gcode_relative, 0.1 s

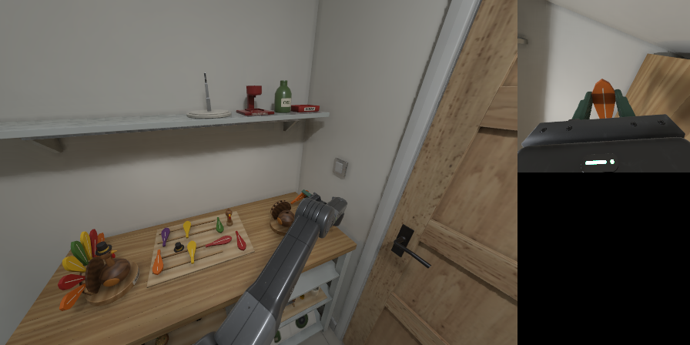R 638 -629 1005, 100 5 0, 3 -41 -91, 41. Base. Camera -83 -39 1569, 84 -34 -42, -37 -93 0

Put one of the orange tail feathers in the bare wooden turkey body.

G91 G1 X0.0 Y0.0 Z0.0 A0.0 B0.0 C0.0 S35.8
